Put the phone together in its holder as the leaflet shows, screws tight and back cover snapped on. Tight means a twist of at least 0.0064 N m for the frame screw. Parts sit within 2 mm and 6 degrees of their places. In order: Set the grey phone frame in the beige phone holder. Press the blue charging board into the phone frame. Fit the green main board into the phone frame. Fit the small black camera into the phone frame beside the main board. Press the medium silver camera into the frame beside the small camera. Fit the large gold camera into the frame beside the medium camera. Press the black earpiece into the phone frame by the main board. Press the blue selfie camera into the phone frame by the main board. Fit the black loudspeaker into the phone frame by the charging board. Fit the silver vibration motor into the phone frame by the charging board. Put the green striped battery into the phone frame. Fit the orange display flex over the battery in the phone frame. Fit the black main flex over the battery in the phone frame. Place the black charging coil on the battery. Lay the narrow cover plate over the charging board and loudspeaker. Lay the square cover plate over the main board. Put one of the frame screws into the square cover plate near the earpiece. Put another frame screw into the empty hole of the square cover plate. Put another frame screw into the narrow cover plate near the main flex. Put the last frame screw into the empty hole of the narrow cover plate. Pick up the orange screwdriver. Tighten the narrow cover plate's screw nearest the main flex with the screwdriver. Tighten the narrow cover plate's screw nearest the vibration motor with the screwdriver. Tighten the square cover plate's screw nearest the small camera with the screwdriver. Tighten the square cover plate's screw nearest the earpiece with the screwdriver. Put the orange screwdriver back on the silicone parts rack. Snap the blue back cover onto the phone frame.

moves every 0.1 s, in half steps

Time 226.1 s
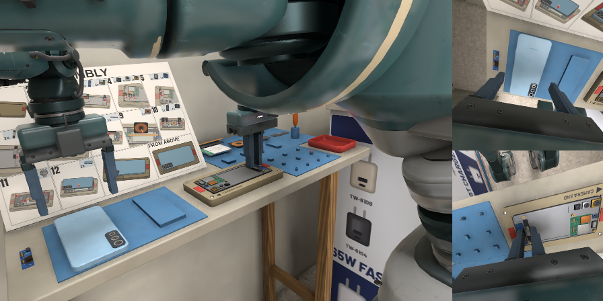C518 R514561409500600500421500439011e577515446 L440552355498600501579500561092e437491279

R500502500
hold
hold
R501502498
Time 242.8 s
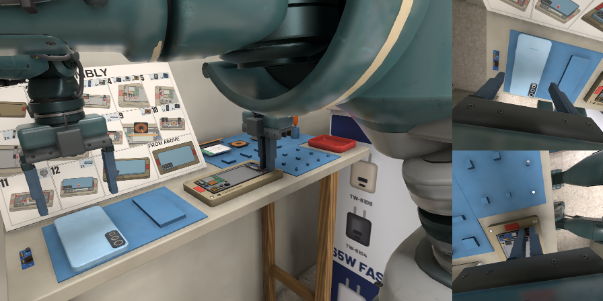C518 R520563405501600500562499421009e582511449 L440552355498600501579500561092e437491279

hold
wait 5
R500500500500500500504
hold
hold
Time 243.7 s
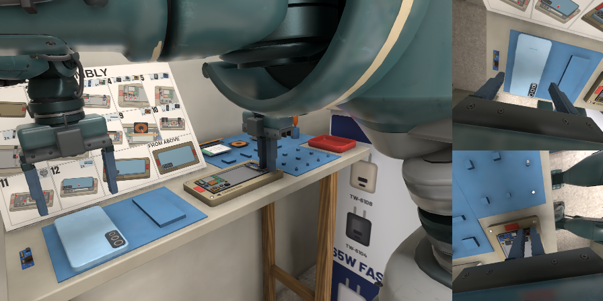C518 R520563405501600500562499421013e582511449 L440552355498600501579500561092e437491279

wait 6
R500498500
R500496500
R500494500
R500494500
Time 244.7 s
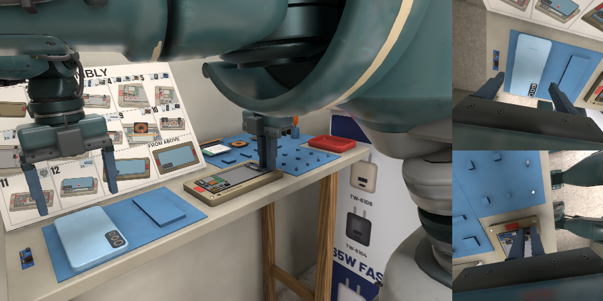C518 R520562405501600500561499421013e582511449 L440552355498600501579500561092e437491279

R500494500
R500496500
hold
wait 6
R500500500500500500494
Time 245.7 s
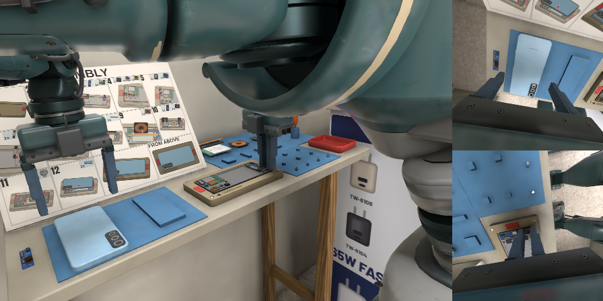C518 R520562405501600500562499421013e582511449 L440552355498600501579500561092e437491279

hold
hold
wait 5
R500502500
hold
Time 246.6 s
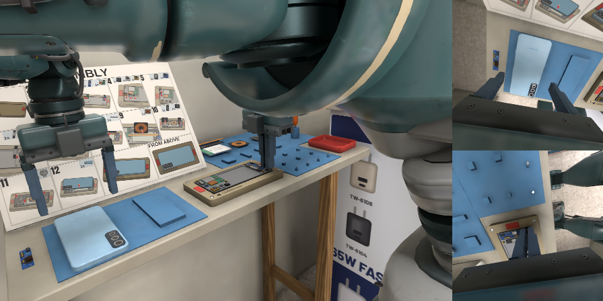C518 R520562405501600500562499421004e582511449 L440552355498600501579500561092e437491279

R500502500
hold
R500502500
hold
R502502501
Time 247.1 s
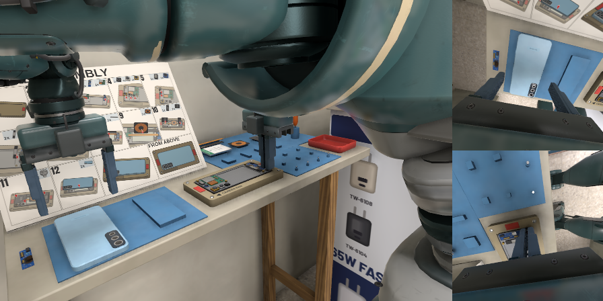C518 R520562405501600500562499421004e582511449 L440552355498600501579500561092e437491279

hold
R502502501
R500502500
hold
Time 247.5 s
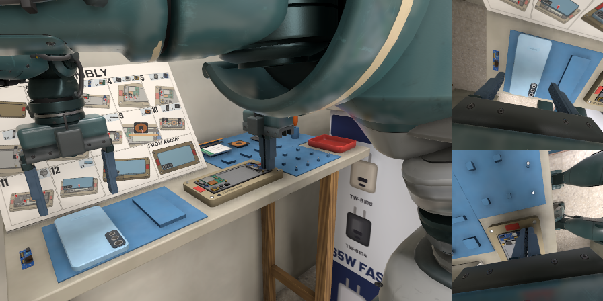C518 R520563405501600500562499421004e582511449 L440552355498600501579500561092e437491279

hold
R500502500
hold
R500502500
hold
hold
R500504500
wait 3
R500506500
hold
hold
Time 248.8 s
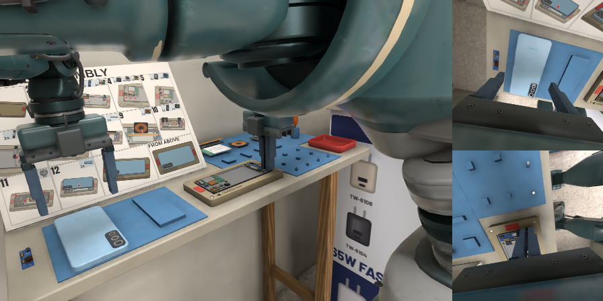C518 R520563405501600500562500421004e582511449 L440552354498600501579501561092e437491279

R500498500500500500540
R499490502500500500540
R493484510500500500540
R488480516500500500540
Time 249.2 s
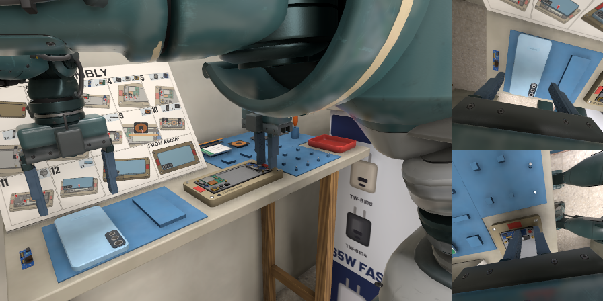C518 R519560406501600500562500421029e582510449 L440552354498600501579500561092e437491279

R484480521500500500540
R484484521500498500540
R482490524500486500540
R481498528500474500538
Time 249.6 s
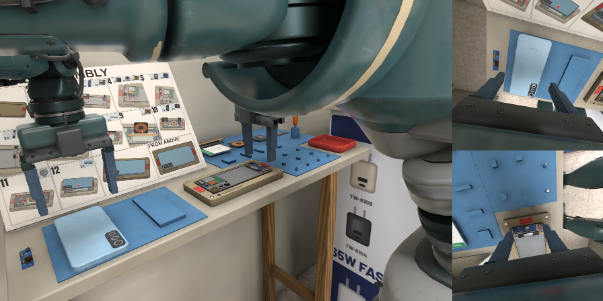C518 R515558411501600500567499426065e581508450 L440552355498600501579501561092e437491279

R480500530500468500500
R482500531500464500500
R482500531502464501500
R480502530502466501500
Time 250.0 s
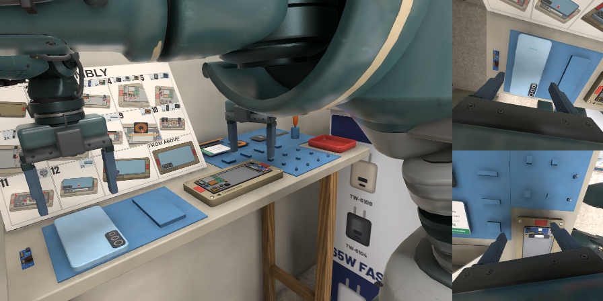C518 R511558417501600500583500445090e581506450 L440552355498600501579501561092e437491279

R481502528500466500500
R481502528500466500500
R480502530500466500500
R480500530500466500500
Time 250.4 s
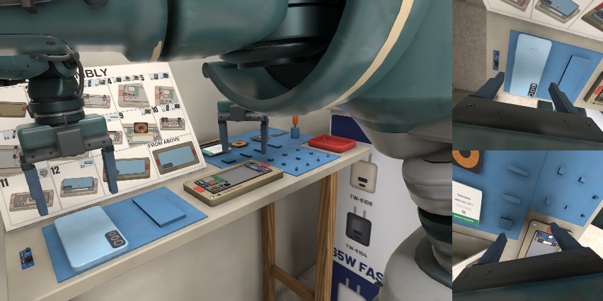C518 R507558423501600500595499467090e579505450 L440552355498600501579501561092e437491279

R480500530500466500500
R480502527500464500500
R480502527500464500500
R480500530502466501500
